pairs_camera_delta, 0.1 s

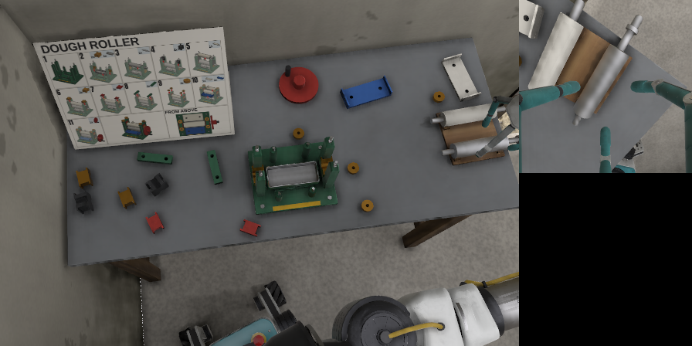R 564 -76 1163, -1 32 95, 20 93 -31, 78, tips 0 -46 199, 39 23 200, -39 23 200. Base. Camera 1179, 0 -31 -95

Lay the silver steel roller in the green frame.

position x=+5 y=+3 z=+14 rotation rx=+0.4 ry=+0.6 rz=+0.5 grip=+1 thumb thumb_x=+0 thumb_y=+0 thumb_z=+0 index index_x=+0 index_y=+0 index_z=+0 middle middle_x=+1 middle_y=+0 middle_z=+0 | base forward=+0 left=+0 turn_left=+0.0
